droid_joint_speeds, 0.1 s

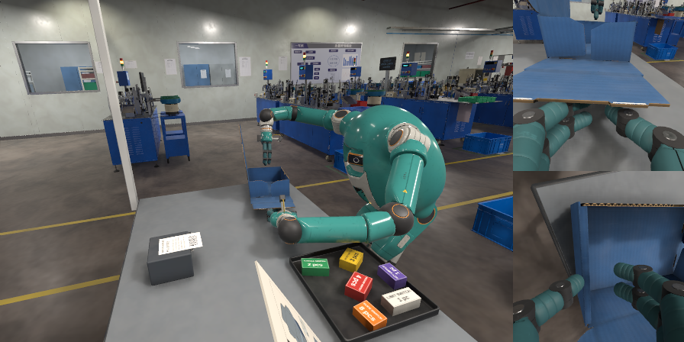R joints 92 83 -55 112 106 -71 -35, 504 -190 908, 11 41 -91, 5 91 42, 30, tips 0 -24 145, 12 24 146, -12 24 146. L joints 58 56 -22 70 133 -86 1, 535 202 833, -11 -96 -27, -99 12 0, 13, tips 0 15 145, 12 -14 146, -12 -14 147. Torso joints 378. Base. Camera 752 1057 1304, -15 -93 -33, -99 17 -3

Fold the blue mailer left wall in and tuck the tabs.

[0.22, -0.39, -0.08, 0.00, -0.32, -0.11, 0.53, 0.81, 0.000, 0.000, 0.000, 0.000, 0.000, 0.000, 0.000, 0.000, 0.000, 0.00, 0.00, 0.00, 0.00, 0.00, 0.00, 0.00, 0.90, 0.000, 0.000, 0.000, 0.000, 0.000, 0.011, 0.000, 0.000, 0.000, 0.000, 0.000, 0.000, 0.00]
